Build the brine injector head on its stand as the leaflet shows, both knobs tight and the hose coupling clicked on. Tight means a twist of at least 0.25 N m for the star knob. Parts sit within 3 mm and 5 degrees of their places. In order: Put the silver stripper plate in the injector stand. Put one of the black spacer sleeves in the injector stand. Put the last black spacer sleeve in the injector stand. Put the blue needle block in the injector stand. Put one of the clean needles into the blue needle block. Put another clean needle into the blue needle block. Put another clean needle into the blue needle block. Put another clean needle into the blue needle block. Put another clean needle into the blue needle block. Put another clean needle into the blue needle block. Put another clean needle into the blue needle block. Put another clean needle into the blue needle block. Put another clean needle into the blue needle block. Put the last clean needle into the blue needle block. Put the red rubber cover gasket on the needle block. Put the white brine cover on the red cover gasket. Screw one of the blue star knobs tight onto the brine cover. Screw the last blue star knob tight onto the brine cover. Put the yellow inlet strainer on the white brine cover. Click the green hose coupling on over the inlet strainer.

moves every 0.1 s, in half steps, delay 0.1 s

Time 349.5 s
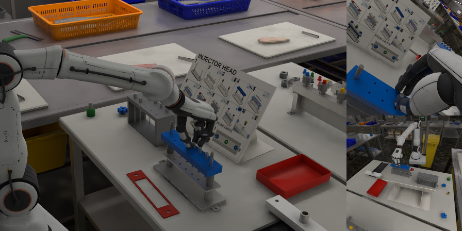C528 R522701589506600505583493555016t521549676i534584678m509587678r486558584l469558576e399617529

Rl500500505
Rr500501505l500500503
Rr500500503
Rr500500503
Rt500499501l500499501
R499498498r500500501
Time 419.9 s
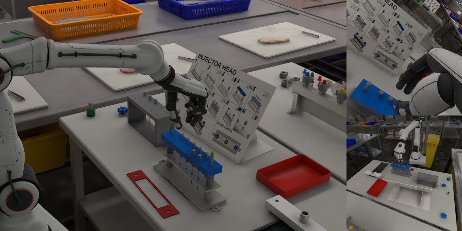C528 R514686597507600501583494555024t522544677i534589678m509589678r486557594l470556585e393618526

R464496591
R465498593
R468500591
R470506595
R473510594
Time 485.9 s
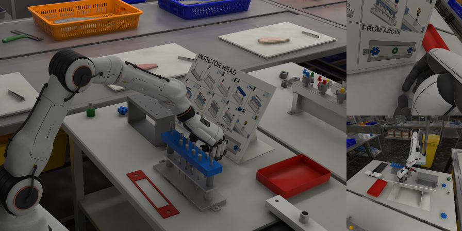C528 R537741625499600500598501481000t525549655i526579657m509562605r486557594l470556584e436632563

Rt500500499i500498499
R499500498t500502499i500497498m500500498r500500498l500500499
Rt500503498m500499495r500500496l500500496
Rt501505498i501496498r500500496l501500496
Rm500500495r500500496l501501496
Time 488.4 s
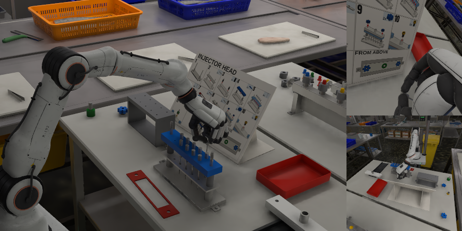C528 R538723626499600500598501481000t525551654i527577657m509563591r486559582l469559574e432629559

R500446500
R500448500
R500448500
R499448498
R499446496
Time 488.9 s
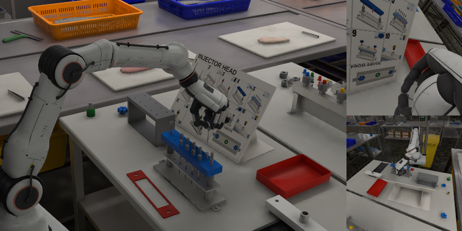C528 R538709626499600500598501481000t525551654i527577657m509563591r486559582l469559574e430628558

R500446496
R499446498
R500446500
R500446500
R499446498
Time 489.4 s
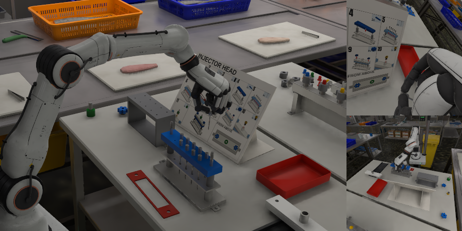C528 R538694626499600500598501481000t525551654i527577657m509563591r486559582l469559574e429627557

R497446497
R495446498
R497446499
R499446498
R499448498
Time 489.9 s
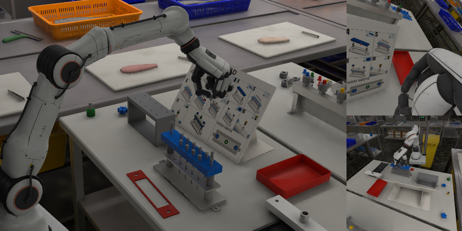C528 R538679626499600500598501481000t525551654i527577657m509563591r486559582l469559574e430627557

R497446499
R497446499
R497450499
R499462498
R499472498
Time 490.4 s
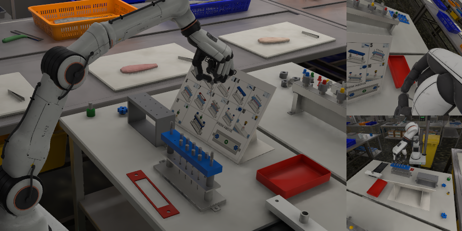C528 R538666626499600500598501481000t525551654i527577657m509563591r486559582l469559574e432629559

hold
R499496496
hold
hold
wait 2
B496500500
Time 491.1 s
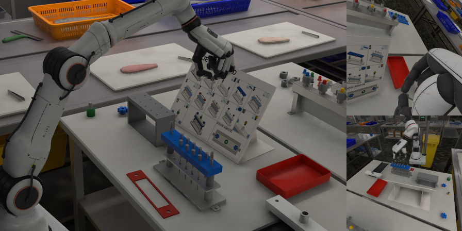C528 R538663626499600500598501481000t525551654i527577657m509563591r486559582l469559574e433630560

B484500500
R497496497 B468500500
B455500500
B450500500
B451500499
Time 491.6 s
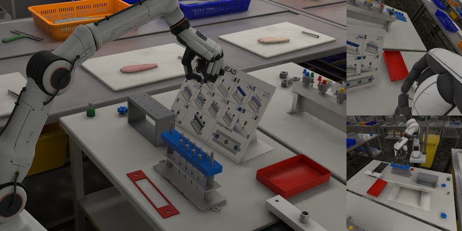C528 R526663615499600500598501481000t525551654i527577657m509563591r486559582l469559574e424630551

B459500499
B474500500
hold
hold
hold
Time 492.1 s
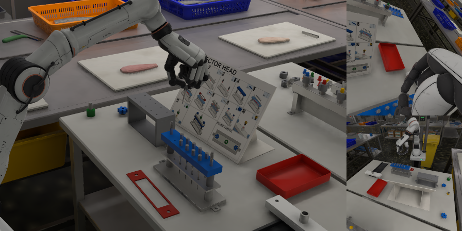C528 R516663605499600500598501481000t525551654i527577657m509563591r486559582l469559574e411630539

hold
hold
hold
hold
hold
R499500503502498499500
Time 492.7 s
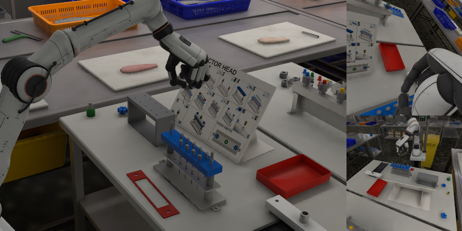C528 R516663605499600500598501481000t525551654i527577657m509563591r486559582l469559574e411630539

R497504510506494498500
R494510519512492498500
R495514527516490498500
R494514530518488497500
R492514531518488495500
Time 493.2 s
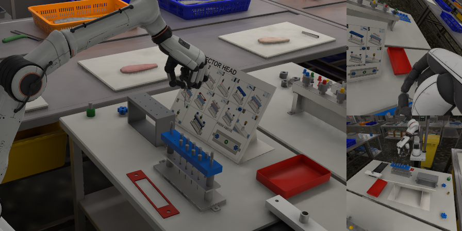C528 R516666611499600508599502488000t525551654i527577657m509563591r486559582l469559574e409628537

R491512531519490495500
R491512533520492497500
R492510531523494498500
R492508529523494498500
R491504527523494498500
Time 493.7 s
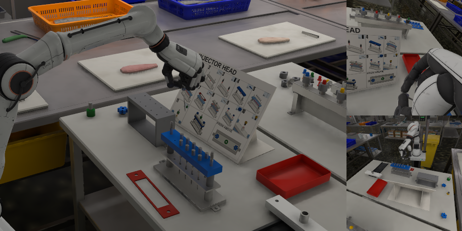C528 R514670621501597525600500497000t525551654i527577657m509563591r486559582l469559574e405625533

R489504528523496498500
R488504526523498498500
R490502523523498498500
R488498519523498498500
R487496518523498498500
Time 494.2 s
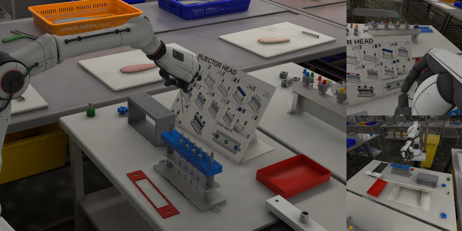C528 R511671630501590544600499500000t525551654i527577657m509563591r486559582l469559574e401623529

R489496515523500498500
R490496512523502498500
R491496510522502500500
R490494508522502500500
R491494505521504499500
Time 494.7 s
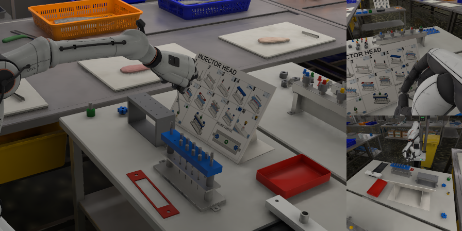C528 R509670635502579561600498499000t525551654i527577657m509563591r486559582l469559574e397621525

R493492503521504499500
R493490503521504499500
R494492500521504499500
R494492496522506500500
R495490493521506499500
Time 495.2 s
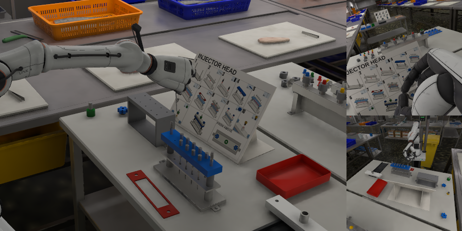C528 R507668637506566575600497495000t525551654i527576657m509563591r486559582l469559574e393620521

R495490493521506499500
R496488491519508499500
R498490488519508499500
R497488486519508499500
R497490482519510499500
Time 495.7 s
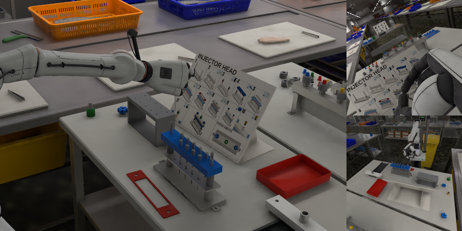C528 R507664636512551585599498487000t525551654i527576657m509563591r486559582l469559574e389619518

R497492482519510499500
R499492479519510499500
R499492475518510497500
R499492470516510498500
R501492468516512498500
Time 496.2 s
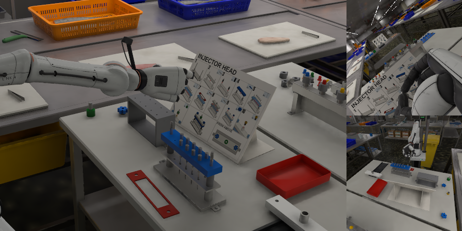C528 R507661631521535592598500478000t525551654i527576657m509563591r486559582l469559574e385618514

R501494468516512498500
R500496466516512498500
R501498463516514498500
R501498459516514498500
R501496457516514496500
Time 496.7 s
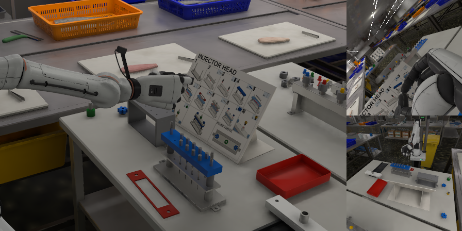C528 R509659622532520593594503467000t525551654i527576657m509563591r486559582l469559574e381617511

R501496457516514496500
R500498455516514496500
R499498451514514497500
R498500449514516497500
R499500451514516497500
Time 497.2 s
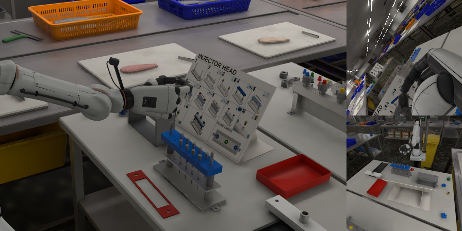C528 R509658609545506589589505455000t525551654i527576657m509563591r486559582l469559574e377617508

R498502462510512498500
R499502475506506498500
R500498489504504499500
hold
hold
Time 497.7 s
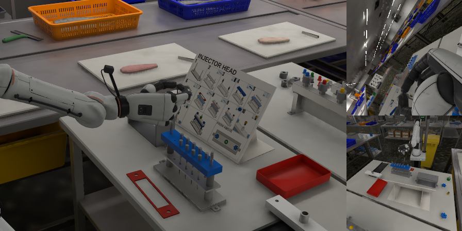C528 R510658601552499586585507448000t525551654i527576657m509563591r486559582l469559574e375617506

hold
R499504498500498500500
R497510499500494500500
R499516498502492499500
R501520497502490499500
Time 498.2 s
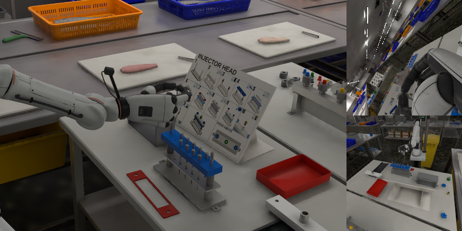C528 R509659602550499587587507451000t525551654i527576657m509563591r486559582l469559574e375617506

R501524497502488499500
R500524500500488500500
R502524499500488500500
R499524498502488499500
R499524498502488499500
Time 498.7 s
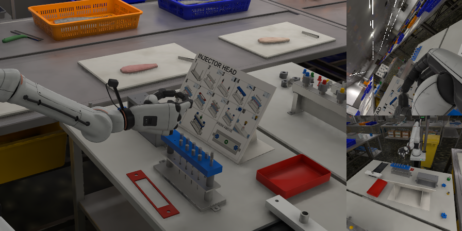C528 R509666602540497592592507461000t525551654i527576657m509563591r486559582l469559574e378617509

R500520500500488500500
R502522499500488500500
R502522499502490499500
R500518500500492500500
R500512500500494500500
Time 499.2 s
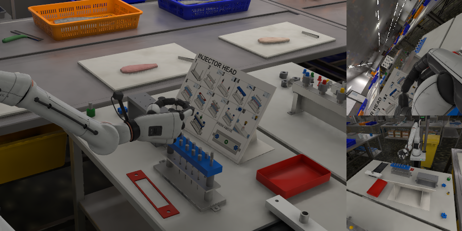C528 R509672603530496595595507471000t525551654i527576657m509563591r486559582l469559574e384618512

hold
hold
hold
R499498498500502500500
R497498499500506500500
R497498499500512500500
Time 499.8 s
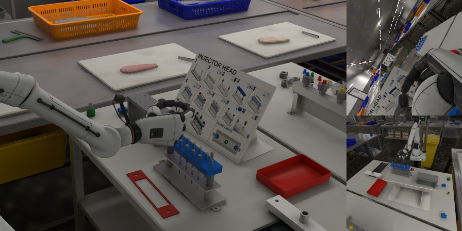C528 R509673602528496596596507472000t525551654i527576657m509563591r486559582l469559574e385618512

R497500499500516500500
R496500501500518500500
R496500501500518500500
R496498501502518499500
R498500501502518499500
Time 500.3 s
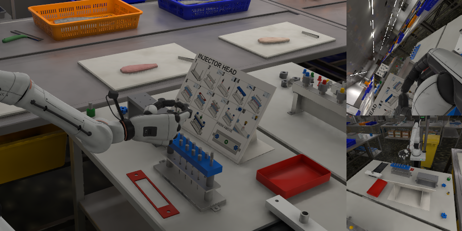C528 R509674602542497591591507458000t525551654i527576657m509563591r486559582l469559574e383618512

R498500501500518500500
R498498501500516500500
R496498501500518500500
R498500501500518500500
R498500501502518499500
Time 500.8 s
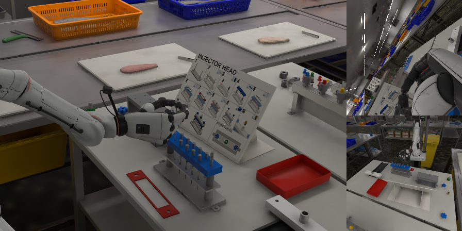C528 R510674602557497582582507444000t525551654i527576657m509563591r486559582l469559574e383618513

R499500503502518499500
R499500503502518499500
R498500501500516500500
R498500501500516500500
R498500501502518499500
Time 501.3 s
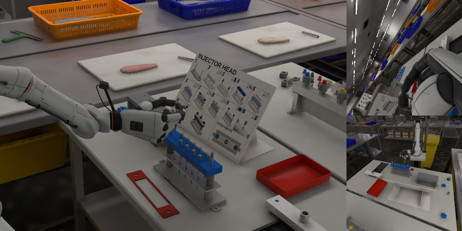C528 R510674602570497572572507431000t525551654i527576657m509563591r486559582l469559574e386618517

R498500501502518499500
R498500501500518500500
R499500503499518498500
R499500503501516497500
R500500500502514499500
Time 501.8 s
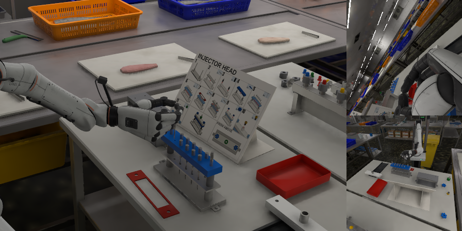C528 R510675602581497559559507419000t525551654i527576657m509563591r486559582l469559574e389619524

R500500500502508499500
R500498500500504500500
R499498498
hold
hold
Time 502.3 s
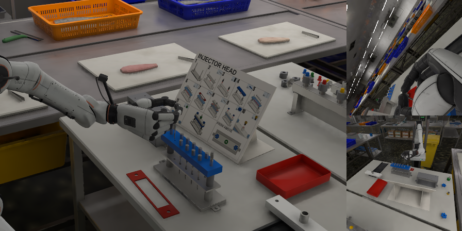C528 R510675602585497553553507415000t525551654i527576657m509563591r486559582l469559574e391620527

R499502498504500499500
R499504498
hold
hold
hold
R500502496
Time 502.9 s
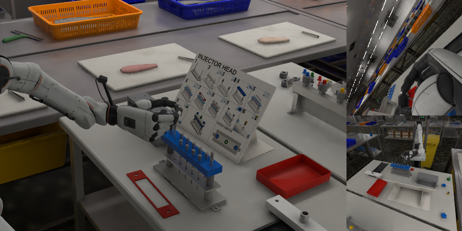C528 R510676602585496553553508415000t525551654i527576657m509563591r486559582l469559574e391620528

R500506496
R501506497
R499504498
hold
hold
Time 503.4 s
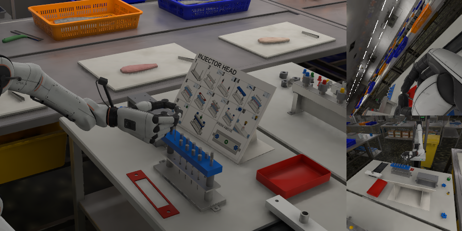C528 R511677601585496553553508415000t525551654i527576657m509563591r486559582l469559574e391621528

hold
R499502498
R499506498
R499508498
R499506498
R499506498
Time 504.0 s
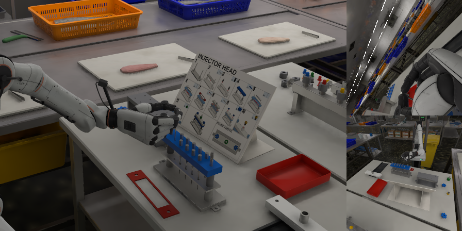C528 R510679602585495553553508415000t525551654i527576657m509563591r486559582l469559574e392621529

R499506498
hold
hold
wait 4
R499496498
hold
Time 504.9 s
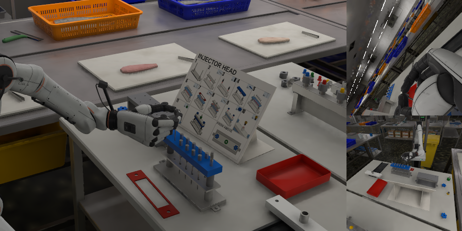C528 R510680602585496553553508415000t525551654i527576657m509563591r486559582l469559574e392621530

R499498498
hold
R499500498
R499502498
R499508498
R499514498
R497520499
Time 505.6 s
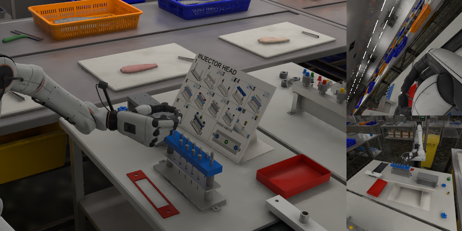C528 R510681602585496553553508415000t525551654i527576657m509563591r486559582l469559574e393621530

R497522499
R499524498
R501522497
R499522498
R499522498
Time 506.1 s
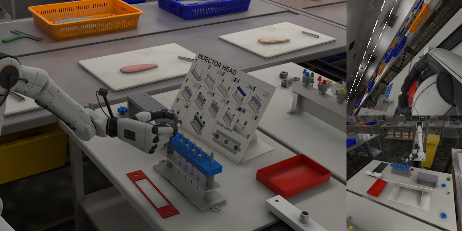C528 R510687602585495553553508415000t525551654i527576657m509563591r486559582l469559574e395623534

R499522498
R499518498
R500512500
hold
hold
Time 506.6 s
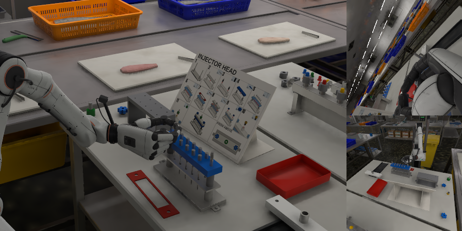C528 R510692602585495553553508415000t525551654i527576657m509563591r486559582l469559574e397624537

R499498496
hold
hold
R499500498
R499502498
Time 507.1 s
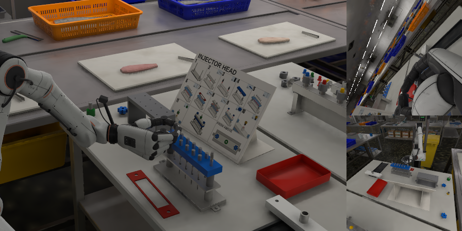C528 R510692602585496553553508415000t525551654i527576657m509563591r486559582l469559574e397624537

R499508498
R499510498
R500512500
R500512500
R500512500
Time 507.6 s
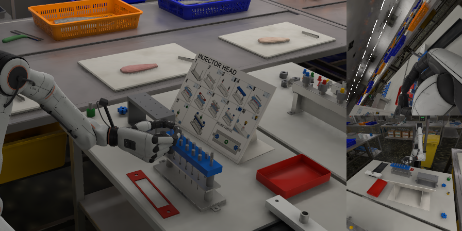C528 R511695602585496553553508415000t525551654i527576657m509563591r486559582l469559574e398625538

R499510498
R499508498
hold
R500502500
hold
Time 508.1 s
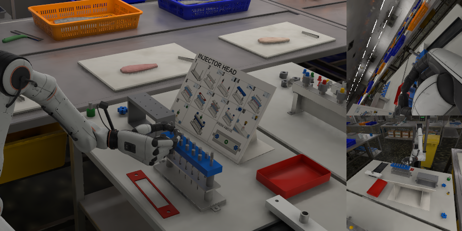C528 R511698602585495553553508415000t525551654i527576657m509563591r486559582l469559574e400626540

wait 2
Rt501502499i500498499
Rt501500500i500499500
Rt500499500i500501500
R499498498t500498500i500502500
Rt500497500i500503500
Rt500497500i500503500
Rt500496500i499507500m500499505r500499503l500499502
